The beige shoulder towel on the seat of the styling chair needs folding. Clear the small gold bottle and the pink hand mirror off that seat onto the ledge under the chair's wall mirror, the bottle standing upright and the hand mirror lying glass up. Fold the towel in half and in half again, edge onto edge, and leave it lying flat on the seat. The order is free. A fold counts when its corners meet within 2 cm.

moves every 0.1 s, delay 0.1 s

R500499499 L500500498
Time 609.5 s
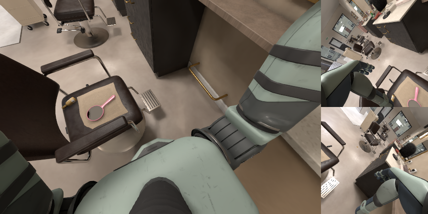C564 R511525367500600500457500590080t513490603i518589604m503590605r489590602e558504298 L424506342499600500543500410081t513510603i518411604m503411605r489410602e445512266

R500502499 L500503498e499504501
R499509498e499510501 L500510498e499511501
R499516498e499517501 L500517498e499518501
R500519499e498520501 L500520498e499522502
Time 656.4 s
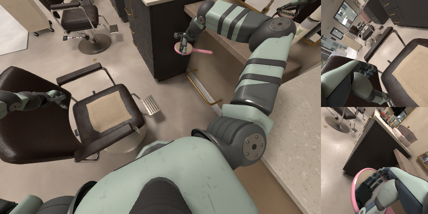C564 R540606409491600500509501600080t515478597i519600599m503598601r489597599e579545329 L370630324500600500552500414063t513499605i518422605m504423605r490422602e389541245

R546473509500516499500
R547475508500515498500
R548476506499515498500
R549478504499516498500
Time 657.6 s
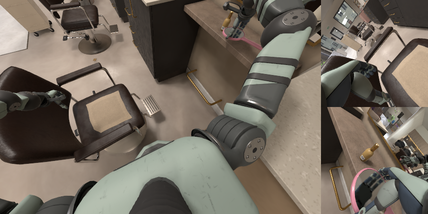C564 R605588408496600501570502572080t515478597i519600599m503598601r489597599e582541325 L369630324500600500552500414063t513499605i518422605m504423605r490422602e388541245

R549503482499512499500
R548506482500512498500
R539512485500510498500
R525522489500506499500
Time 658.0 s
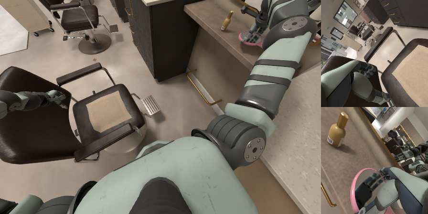C564 R626592402498600501581501559080t515478597i519600599m503598601r489597599e586545325 L369630324500600500552500415063t513499605i518422605m504423605r490422602e388541245

R511524494
R503519497500501500500
R499510498
R498503498
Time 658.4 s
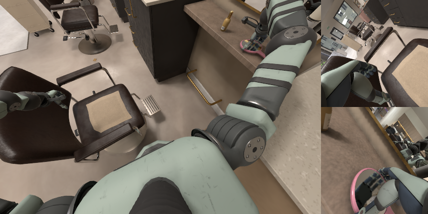C564 R629600401498600501582501557080t515478597i518600599m503599601r489597599e590548323 L369630324500600500552500414063t513499605i518422605m504423605r490422602e388541245

hold
hold
R499503498 L502499503501501501500
R499504498t498517506i499484506m500491502r501495502 L503499505501502501500
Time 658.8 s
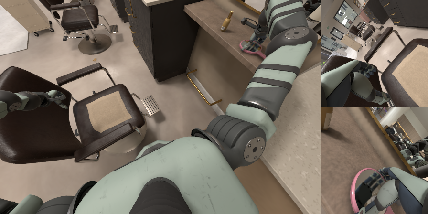C564 R629600401499600501582500557080t515478597i518600599m503599601r489597599e590548323 L370630325500600501551501414063t513499605i518422605m504423605r490422602e389541246

R499505498t499505503i500495503m500497501r500498501 L503499504
Rt500499500i500501500m501500500r500501500
Rt499499499m501500500r500501499
Ri500499500m501500500
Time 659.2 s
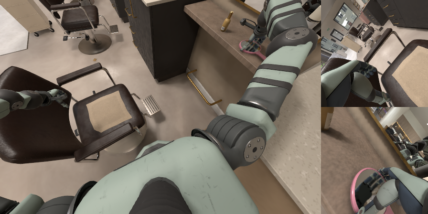C564 R629601402499600502582499557080t516476597i519603597m503601600r488598598e591548323 L370630326499600501550501414063t513499605i518422605m504423605r490422602e389541247

Rt501499499i500499500m500501500r500501499
Rt498497498i500502498m500502499r501503498
Rt496494494i500506494m500507494r501508494
Rt497493492i499508493m501509492r501510492
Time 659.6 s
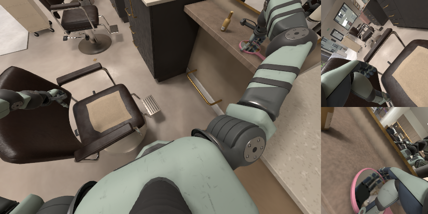C564 R629601401499600501582500557080t514473594i519604595m503604597r489602596e591549323 L370630326499600501550501414063t513499605i518422605m504423605r490422602e389541247

Rt499496495i499505495m501508491
Rt500500499i499501498m501503496
Ri500499500m500499500
Rm500498503
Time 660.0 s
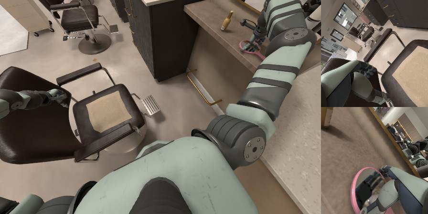C564 R628602401498600501582501557080t513470590i518608591m504611590r489609589e590549323 L370630326499600501550501414063t513499605i518422605m504423605r490422602e389541246

hold
Rt500500501
hold
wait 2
R499497498
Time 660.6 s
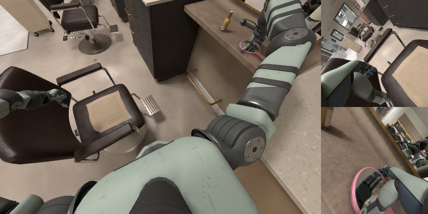C564 R628602401498600501582501557080t513470591i518608591m504609593r489609589e590549323 L370630326499600501550501414063t513499605i518422605m504423605r490422602e389541246

R499485498
R498471499t500501501i500500501m500497502r500498502
R490465503500497500500t500505504i500496504m500494505r500494504
R480468508500494499500t500508506i500493506m500491506r500491506
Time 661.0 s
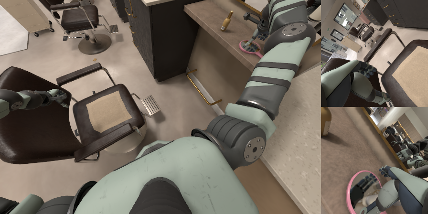C564 R627592402498600500581501558080t513472592i518608592m504606595r489607591e585545325 L370630326499600501550501414063t513499605i518422605m504423605r490422602e389541246

R467480514500491499500t500511507i500490507m500490507r500490507
R455492518500489500500i500489507m500489507r500489507
R450500517500488500500i500489507m500489506r500489507
R449502514500487499500t500504503i500489506m500488504r500489504
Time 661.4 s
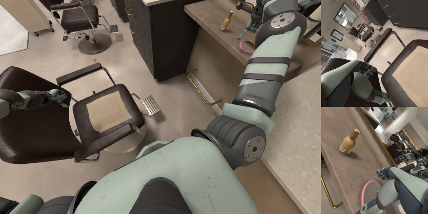C564 R610588409499600500571501570080t513482599i518595601m504594603r490594600e579542327 L370630326499600501550501414063t513499605i518422605m504423605r490422602e389541246

R447505508501487500500t500505503i500488504m500488502r500489502
R446508502501487500500t500506503i500488502m500489500r500489501
R448510496501488500500t500507503m500495500r500494500
R448512492500488500500t500509502i500495500m500495500r500495500
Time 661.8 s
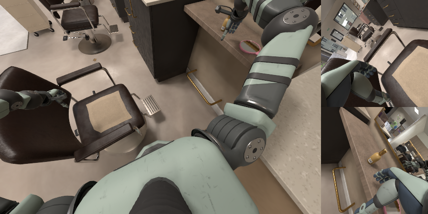C564 R587591411500600501557499582079t513489603i518581605m504580605r490581602e581539325 L370630326499600501550501414063t513499605i518422605m504423605r490422602e389541246

R448513489500488501500t500510501i500497500
R449514489500489501500t500509501
R449514489500489500500t500506500
R448514488500489500500t500507501i500496501m500498500
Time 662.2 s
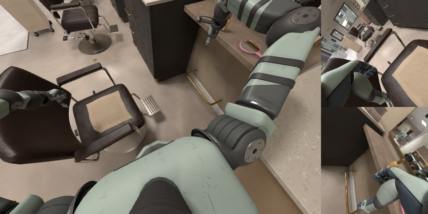C564 R565597407500600501542500591066t513499604i518578605m504577605r490579602e582539324 L370630326499600501550501414063t513499605i518422605m504423605r490422602e389541246

R448513488500489500500t500502500i500499500m499500500
R449513488500489500500m500501500
R449514488500489500500i500502500m500501500
R449514489500489501500
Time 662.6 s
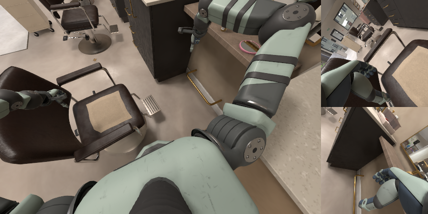C564 R542604402500600501527499596063t513502605i518577605m503578605r490579602e576538327 L370630326499600501550501414063t513499605i518422605m504423605r490422602e389541246

R449514489500489501500
R449513488500489500500
R449513488500489500500e473505510
R449514489501489500500
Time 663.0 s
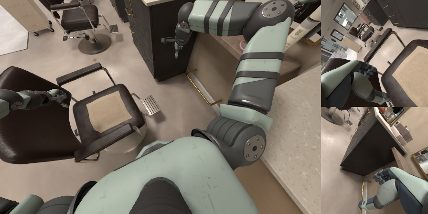C564 R520610397500600500510500599063t513502604i518578606m503578605r490579602e566538331 L371630326499600501550501414063t513499605i518422605m504423605r490422602e389541246

R450514489501489500500
R449513489500489501500
R450513488500489500500
R450513488500489500500
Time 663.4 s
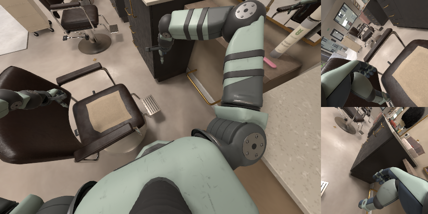C564 R495617391500600501492499600063t513502604i518578606m503578605r490579602e552540333 L371630326499600501550501414063t513499605i518422605m504423605r490422602e389541246

R450513486500489500500
R450512485500489501500
R450511483500489501500e467512501
R451510482501489500500e466512499
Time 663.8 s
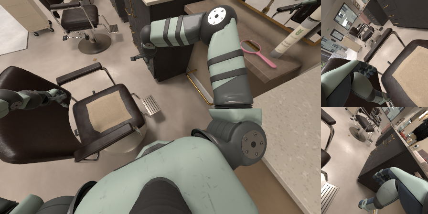C564 R473622385499600501476499597063t513502604i518578606m503578605r490579602e537543334 L371630326499600501550501414063t513499605i518422605m504423605r490422602e389541246

R452509480501489500500e465510496
R452508478500489500500e466511494
R453507476500490500500
R454506475500490501500
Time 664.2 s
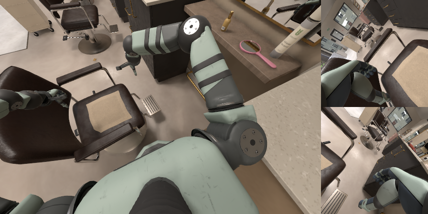C564 R452626375500600501460499592063t513502604i518578606m503578605r490579602e523547332 L371630326499600501550501414063t513499605i518422605m504423605r490422602e389541246

R454505473500489501500
R455504472500489500500e468513487
R455504471500490500500e468515485
R456504471500490501500
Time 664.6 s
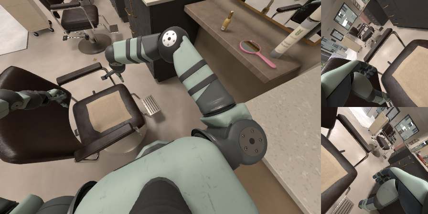C564 R435628365500600500448499586063t513502604i518578606m503578605r490579602e509552326 L371630326499600501550501414063t513499605i518422605m504423605r490422602e390541246

R456504470501490501500
R459503472501490500500
R475501482
hold
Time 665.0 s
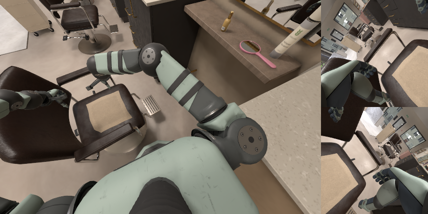C564 R419630354500600501437499578063t513502604i518578606m503578605r490579602e497556317 L371630326500600501550501414063t513499605i518422605m504423605r490422602e390541247

R502499500500500501500
hold
hold
hold
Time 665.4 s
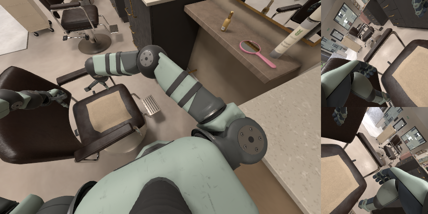C564 R418630354499600501437499578063t513502604i518578606m503578605r490579602e497556317 L371630326499600501550501414063t513499605i518422605m504423605r490422602e390541246

Le503498504
Le509492510
L502499500e514487515
L502499500e516486517
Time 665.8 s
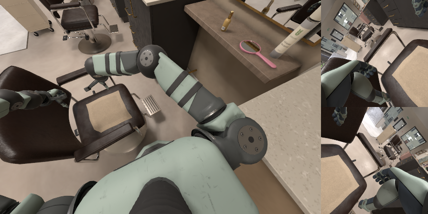C564 R419629354499600501437498578063t513502604i518578606m503578605r490579602e497556317 L371630326499600501550501414063t513499605i518422605m504423605r490422602e393537249

Le517488518
Le518489518
Le515493516
hold
